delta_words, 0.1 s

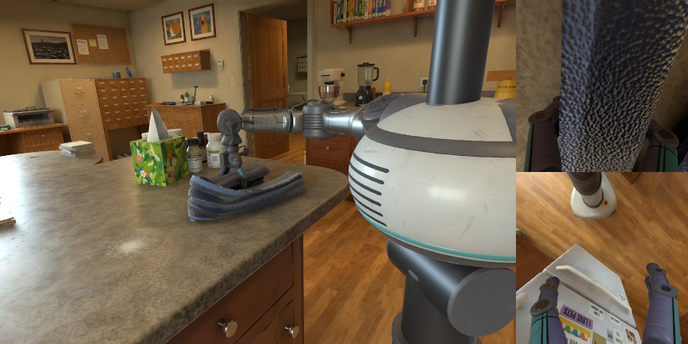R 498 98 451, 0 100 0, -13 0 99, 83, tips 0 -50 96, 8 49 97, -8 49 97. L -75 268 771, 0 100 0, 78 0 -62, 49, tips 0 33 96, 8 -28 97, -8 -28 97. Camera 1197, -1 28 96, 100 5 0

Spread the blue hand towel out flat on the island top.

R right 0 L close 8t500496500i500505500m500505500
